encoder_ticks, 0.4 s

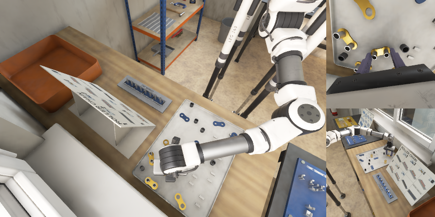R joints -33 80 94 76 99 84 101, 837 -56 827, 0 0 -100, -57 82 0, 52. Torso joints 680. Base. Camera 928 -23 1473, -42 -30 -86, -58 81 0
1668,2956,3116,2917,3176,3003,3202,52,680,0,0,2048

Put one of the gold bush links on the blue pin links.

1666,2962,3113,2921,3172,3007,3201,35,680,0,0,2048
